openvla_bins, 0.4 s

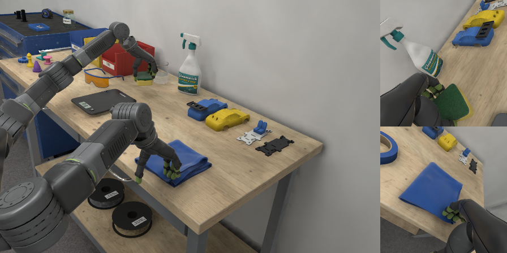R -100 135 911, -18 90 39, 74 -14 66, 80, tips 15 -1 124, 20 94 126, 4 94 125, -13 95 121, -28 96 107. L -194 -210 1424, -8 87 48, -96 7 -29, 48, tips 16 -9 124, 21 -73 126, 4 -71 126, -13 -68 122, -28 -67 109. Camera 595, 8 -88 -47

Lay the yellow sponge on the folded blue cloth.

129 128 128 128 128 128 214 128 128 128 129 129 127 128 128 128 128 128 128 128 128 128 134 130 103 127 138 134 88 128 128 128 128 128 128 128 128 128 128 128 128 128 128 128
